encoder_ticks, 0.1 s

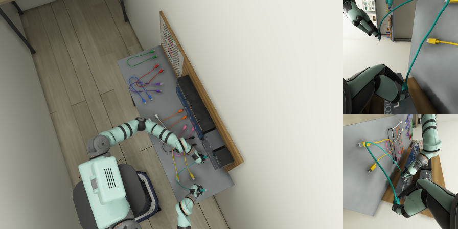R joints 42 67 -38 132 56 -69 11, 487 -196 1025, 65 -27 -71, 38 92 0, 4, tips 12 28 104, 13 51 105, 6 38 52. L joints 59 28 -49 87 61 -52 -26, 594 -26 969, 68 -4 -73, -2 100 -8, 4, tips 12 -27 104, 14 -51 105, 6 -38 53. Torso joints 281. Base. Camera 255 -216 2576, 16 31 -94, 91 -41 2
2531,2812,1611,3547,2684,1264,2170,4,12,28,104,13,51,105,6,38,52,2725,2363,1488,3040,2737,1460,1757,4,12,-27,104,14,-51,105,6,-38,53,281,0,0,2048

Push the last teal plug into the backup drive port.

2531,2812,1611,3547,2685,1264,2170,0,15,40,100,15,39,101,6,38,52,2725,2363,1488,3041,2737,1460,1757,0,13,-39,101,15,-40,101,6,-38,53,281,0,0,2048
